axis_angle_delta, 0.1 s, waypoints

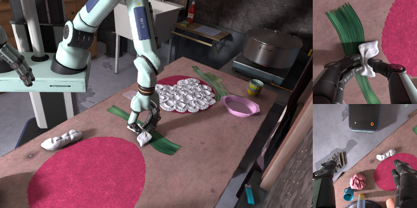R 531 40 1067, 0 0 -100, 0 100 0, 152, tips 0 -92 177, 15 90 178, -15 90 178. L 517 502 834, 0 0 -100, 46 -89 0, 14, tips 0 18 176, 15 -19 178, -15 -17 177. Camera 1201 385 1462, -79 18 -59, 15 98 11

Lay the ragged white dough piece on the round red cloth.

right position: 0.0 0.0 0.0
left position: 2.0 -2.0 6.6; rotation: 0.01 -0.02 1.00 6.9; gripper: 0.0; thumb: 0.0 -0.4 -0.1; index: 0.0 0.5 -0.2; middle: 0.0 0.2 0.0
